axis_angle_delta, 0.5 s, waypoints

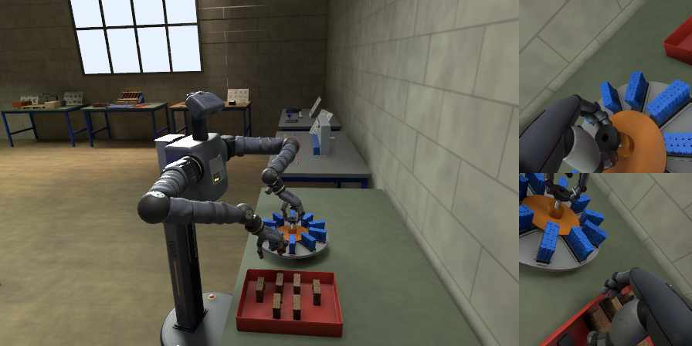R 440 -239 939, 0 0 -100, 79 61 0, 59, tips 15 10 124, 24 83 125, 6 83 125, -10 40 66, -22 39 59. L 458 37 949, 0 0 -100, -100 -7 0, 34, tips 12 -22 124, 23 -71 125, 5 -72 125, -10 -43 56, -22 -42 51. Base. Camera 761 -1270 1645, -31 89 -33, 95 32 -3

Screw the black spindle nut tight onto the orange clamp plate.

right position: 0.0 0.0 0.0; gripper: 5.9; thumb: 0.0 -0.1 0.0; index: 0.0 0.0 0.0; middle: 0.0 0.1 0.0; ring: 0.0 0.1 -0.1; little: 0.0 0.0 -0.1
left position: 0.1 0.1 -1.6; rotation: 0.17 0.81 -0.56 0.1; gripper: 1.9; thumb: 0.5 -3.8 -1.5; index: -0.2 2.0 -0.6; middle: 0.0 2.1 -0.8; ring: 0.0 0.0 -0.1; little: 0.0 0.0 0.0
base: 0.0 0.0 0.0
